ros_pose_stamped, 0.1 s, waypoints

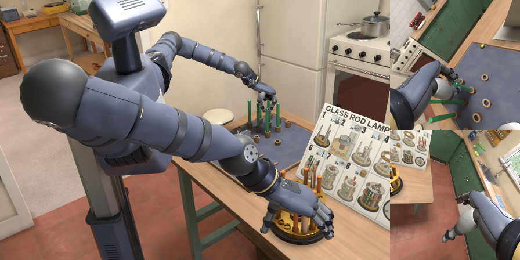R 413 -372 340, 0 0 -100, 100 0 0, 96, tips 15 -12 123, 21 106 124, 4 106 125, -13 107 122, -28 104 102. L 486 526 150, 0 0 -100, -99 -17 0, 7, tips 15 -34 124, 24 -56 125, 7 -56 125, -10 -40 65, -21 -39 59. Base. Camera 287 -917 892, -8 87 -49, 99 3 -11
right_pose: {position: {x: 0.4134, y: -0.3719, z: 0.3401}, orientation: {x: -0.707, y: -0.707, z: 0.000, w: 0.000}}
right_gripper: {position: 0.0960}
right_thumb: {thumb_x: 0.0149, thumb_y: -0.0119, thumb_z: 0.1231}
right_index: {index_x: 0.0211, index_y: 0.1056, index_z: 0.1242}
right_middle: {middle_x: 0.0039, middle_y: 0.1062, middle_z: 0.1253}
right_ring: {ring_x: -0.0126, ring_y: 0.1067, ring_z: 0.1216}
right_little: {little_x: -0.0282, little_y: 0.1044, little_z: 0.1022}
left_pose: {position: {x: 0.4862, y: 0.5259, z: 0.1504}, orientation: {x: 0.765, y: -0.644, z: 0.000, w: 0.000}}
left_gripper: {position: 0.0069}
left_thumb: {thumb_x: 0.0153, thumb_y: -0.0343, thumb_z: 0.1240}
left_index: {index_x: 0.0238, index_y: -0.0562, index_z: 0.1254}
left_middle: {middle_x: 0.0065, middle_y: -0.0563, middle_z: 0.1252}
left_ring: {ring_x: -0.0099, ring_y: -0.0403, ring_z: 0.0651}
left_little: {little_x: -0.0209, little_y: -0.0394, little_z: 0.0587}
base: {forward: 0.0000, left: 0.0000, turn_left: 0.000}

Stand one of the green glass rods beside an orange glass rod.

right_pose: {position: {x: 0.4136, y: -0.3722, z: 0.3401}, orientation: {x: -0.707, y: -0.707, z: 0.000, w: 0.000}}
left_pose: {position: {x: 0.4865, y: 0.5262, z: 0.1571}, orientation: {x: 0.765, y: -0.645, z: 0.000, w: 0.000}}
left_gripper: {position: 0.0000}
left_thumb: {thumb_x: 0.0160, thumb_y: -0.0470, thumb_z: 0.1207}
left_index: {index_x: 0.0228, index_y: -0.0511, index_z: 0.1238}
left_middle: {middle_x: 0.0059, middle_y: -0.0492, middle_z: 0.1222}
left_ring: {ring_x: -0.0099, ring_y: -0.0403, ring_z: 0.0607}
left_little: {little_x: -0.0200, little_y: -0.0394, little_z: 0.0554}
base: {forward: 0.0000, left: 0.0000, turn_left: -0.001}
